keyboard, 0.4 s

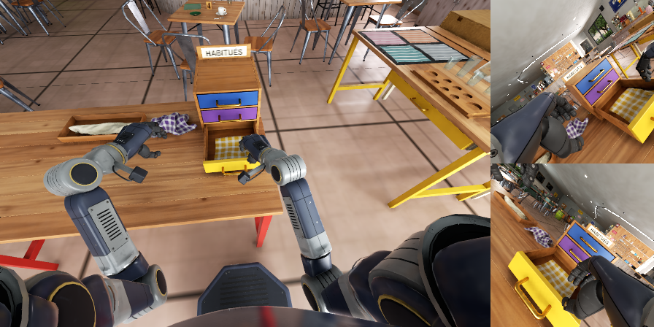R 5 515 410, -19 91 37, -42 -42 81, 30, tips 15 24 124, 21 70 125, 4 70 125, -13 70 122, -27 72 110. L -263 421 373, 12 86 49, -21 50 -84, 40, tips 15 -19 124, 21 -74 126, 4 -74 125, -13 -75 122, -28 -76 109. Base. Head -6 54. Camera 662, 0 81 58, 100 0 0

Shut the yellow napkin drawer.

R> a12 f3 s28 i9 e6 j4 z5 thumb 1 -2 0 index 0 2 0 middle 0 2 0 ring 0 2 0 little 0 2 0
